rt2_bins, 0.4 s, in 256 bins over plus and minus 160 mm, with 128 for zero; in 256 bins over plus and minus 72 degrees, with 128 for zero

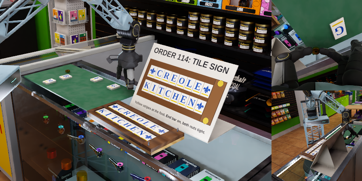R 657 322 40, -1 3 -100, -28 96 3, 20, tips 0 -25 158, 30 112 166, 0 18 160, -30 113 166. Camera 817 -1238 678, -7 92 -39, 100 8 1

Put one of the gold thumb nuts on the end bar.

0 116 72 154 129 129 130 246 128 128 128 128 128 128 128 128 128 128 127 129
